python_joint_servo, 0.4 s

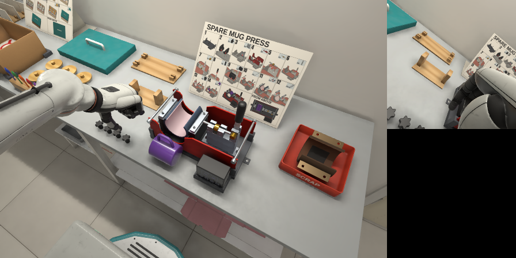R joints -32 -9 127 -45 40 46, 503 214 138, 1 0 -100, 100 0 1, 30, tips 22 30 177, 22 101 178, 9 62 105, -14 57 93, -30 56 85. Torso joints 408. Base. Camera 223 -234 730, 50 31 -81, 51 -86 -2
arm.servo_j([-0.557, -0.164, 2.219, -0.787, 0.691, 0.800])
arm.gripper.move(0.030)
arm.move_thumb(0.022, 0.030, 0.177)
arm.move_index(0.022, 0.101, 0.178)
arm.move_middle(0.009, 0.062, 0.105)
arm.move_ring(-0.014, 0.057, 0.093)
arm.move_little(-0.030, 0.056, 0.085)
torso.move(0.408)
base.move(0.000, 0.000, 0.000)

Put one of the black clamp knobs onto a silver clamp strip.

arm.servo_j([-0.629, -0.061, 2.298, -0.963, 0.575, 1.127])
arm.gripper.move(0.021)
arm.move_thumb(0.022, 0.039, 0.175)
arm.move_index(0.022, 0.091, 0.176)
arm.move_middle(0.009, 0.062, 0.103)
arm.move_ring(-0.014, 0.058, 0.091)
arm.move_little(-0.030, 0.056, 0.082)
